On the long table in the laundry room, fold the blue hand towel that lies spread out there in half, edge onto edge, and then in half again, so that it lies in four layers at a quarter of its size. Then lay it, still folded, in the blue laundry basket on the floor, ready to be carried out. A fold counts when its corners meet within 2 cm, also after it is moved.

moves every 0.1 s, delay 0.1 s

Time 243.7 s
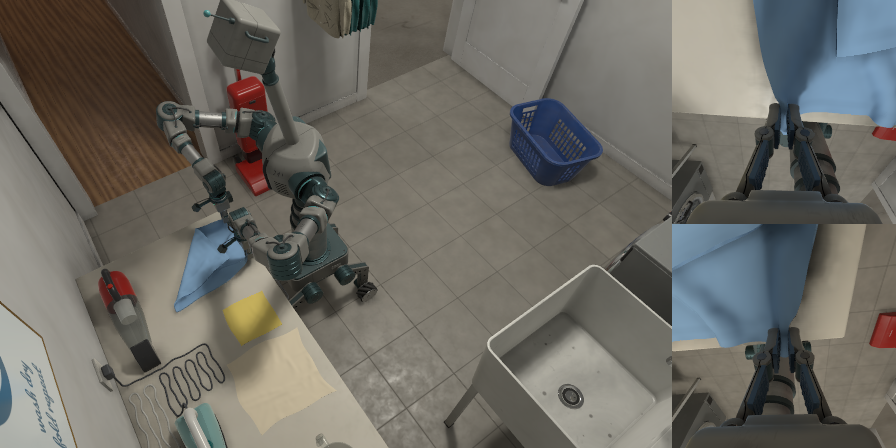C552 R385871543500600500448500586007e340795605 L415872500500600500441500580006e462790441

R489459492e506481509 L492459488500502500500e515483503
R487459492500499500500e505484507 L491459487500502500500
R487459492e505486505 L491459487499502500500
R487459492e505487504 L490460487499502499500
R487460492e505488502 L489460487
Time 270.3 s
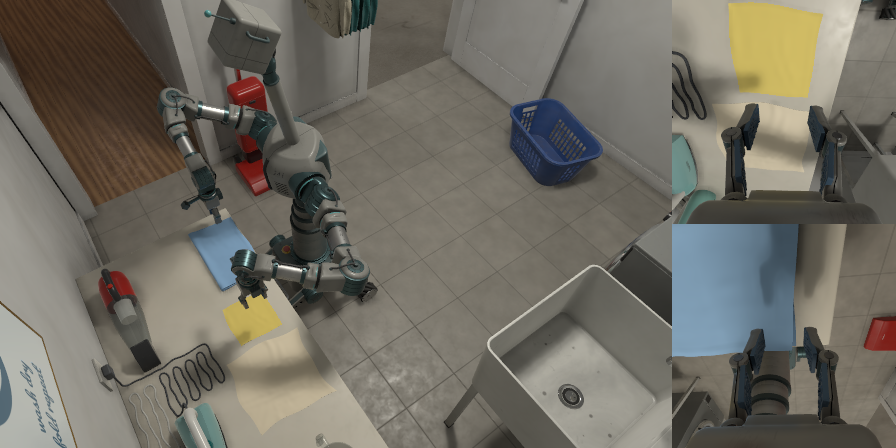C552 R377866540500600500445500584044e344783607 L431844437500600500583500555055e509806438

hold
hold
R498503498
R494510493
R491517489500501500500
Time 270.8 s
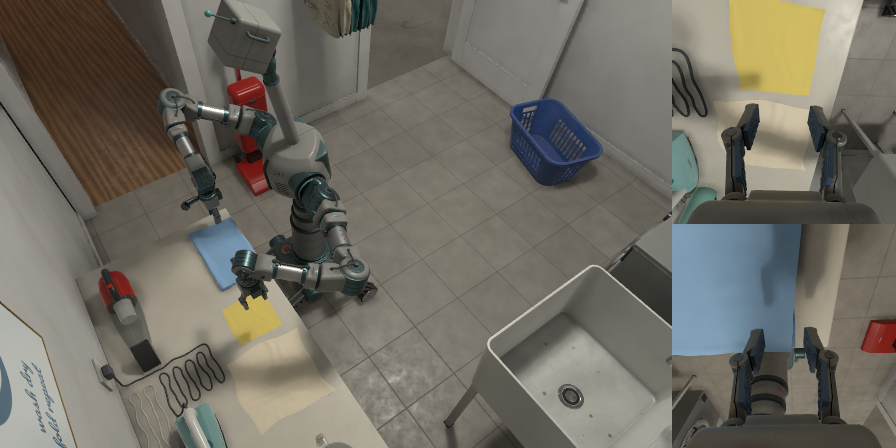C552 R377867540500600500444500583044e344783607 L431844437500600499583500555055e509806438

R491521488500502500500
R492521490
R495518494499501500500
R498513498
R499506500
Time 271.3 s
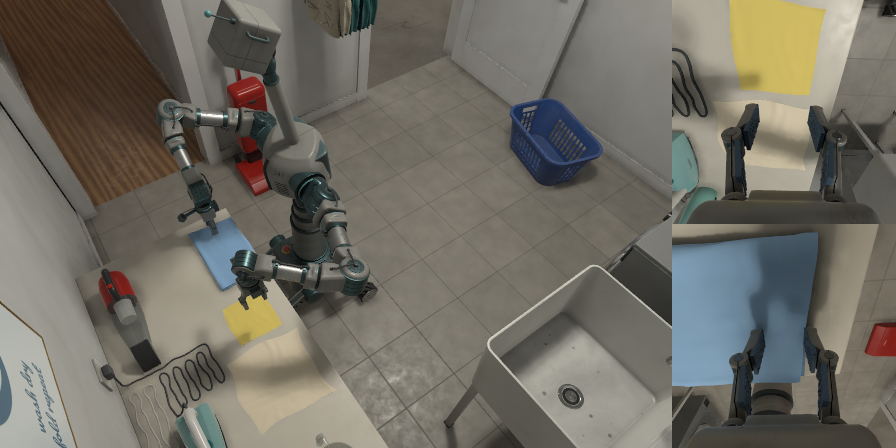C552 R373878534500600500446500584044e343791601 L431844437500600499583500555055e509806438

R500502501
R500501501
R501501500500500500494
R502501499
R503500497500500500490
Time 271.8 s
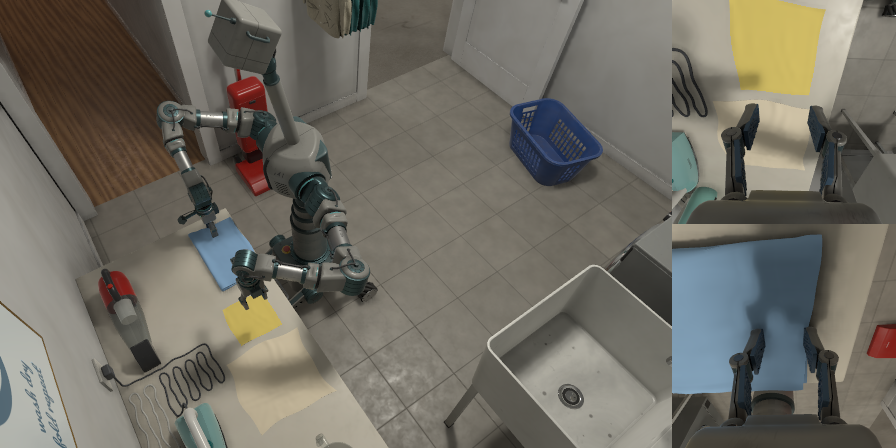C552 R373880533500600500446500584042e342792600 L431844437500600499583500555055e509806438

R503501497500500500490
R503501497500500500490
R503501497500500500490
R503501497500500500490
R503501498500500500491
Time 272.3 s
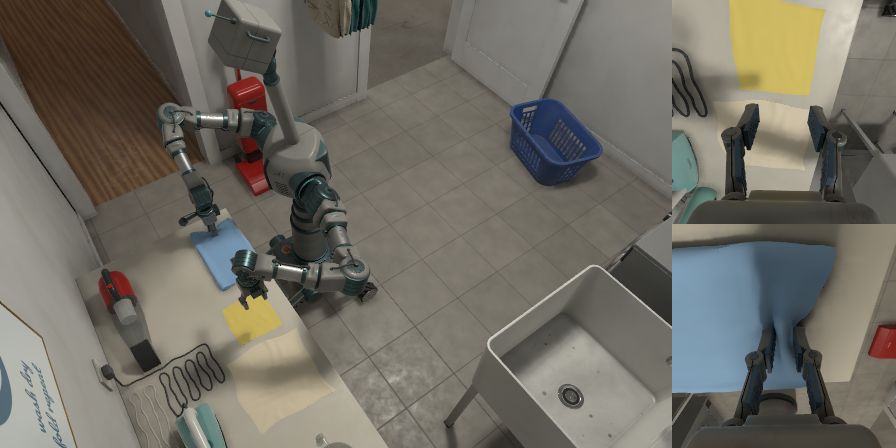C552 R374879531500600499446500584018e343792597 L431844437500600499583500555055e509806438

R503501498500500500493
R504501497500500500495
R503501497
hold
hold
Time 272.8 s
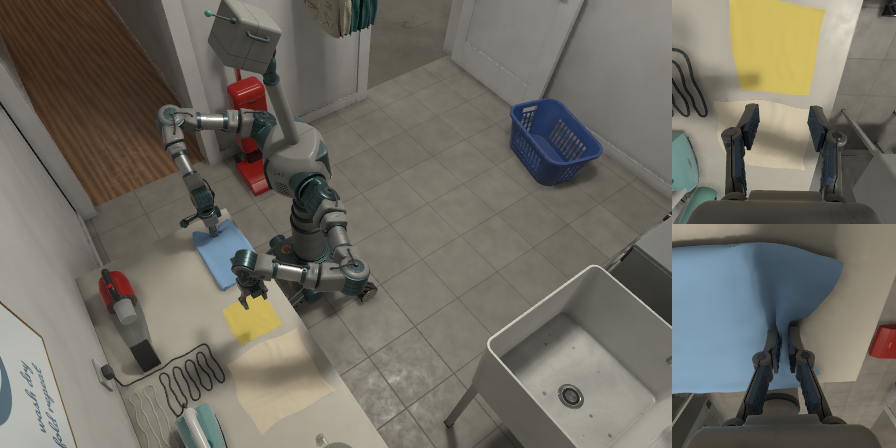C552 R375879529500600500446500584008e343792595 L431844437500600499583500555055e509806438

hold
R505489494
R511479486
R516471479
R519467474
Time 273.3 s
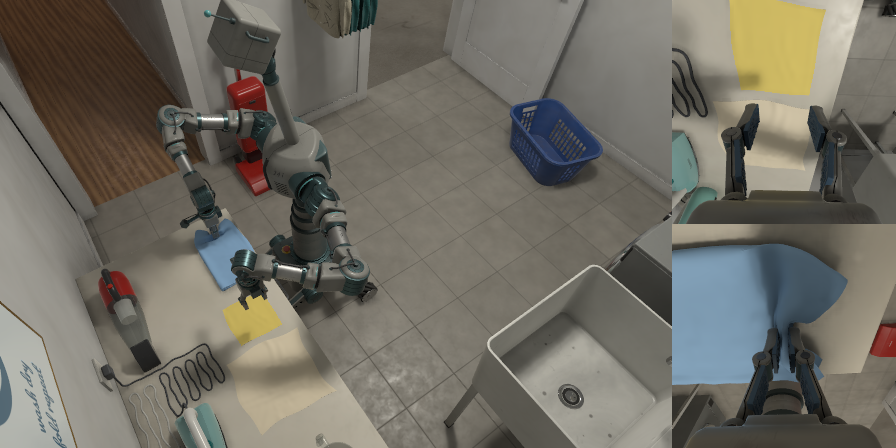C552 R378874525500600500446500584008e345790593 L431844437500600499583500555055e509806438

R521469470
R523475467500499500500e519491467
R525484464e521496463
R526493463500499499500e521503462
R525503466
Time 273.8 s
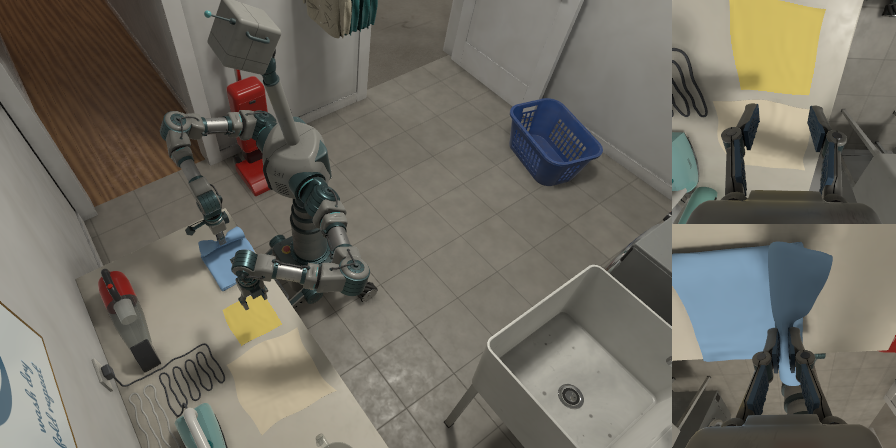C552 R390862507500600500445500584008e354785577 L431844437500600499583500555055e509806438

R521509471499499500500
R513507483
R504502495
hold
hold
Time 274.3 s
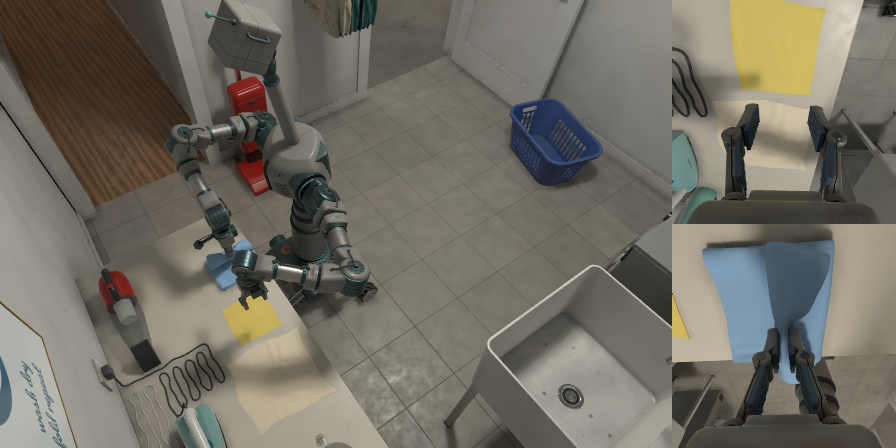C552 R398865496500600500444500583008e361788565 L431844436500600499583500555055e509806438

hold
hold
hold
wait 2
R506501494
R511506486
